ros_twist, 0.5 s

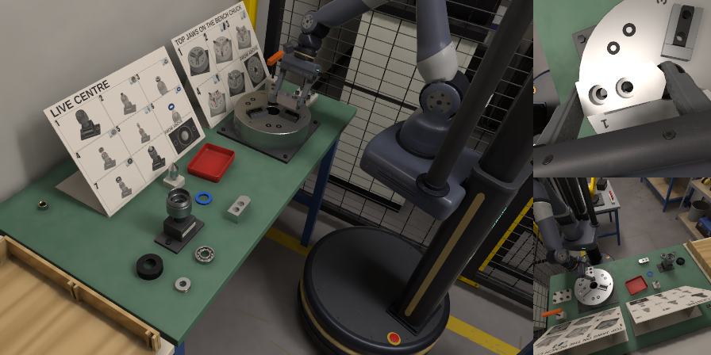R 431 209 151, -11 45 -88, 97 24 0, 76. Base. Camera -291 1123 863, 47 -57 -67, -70 -71 11

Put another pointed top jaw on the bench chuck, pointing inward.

twist: {linear: {x: -0.006, y: -0.019, z: -0.045}, angular: {x: 0.01, y: -0.01, z: 0.06}}
gripper: {position: 0.064}
cmd_vel: {linear: {x: 0.000, y: 0.000}, angular: {z: 0.000}}
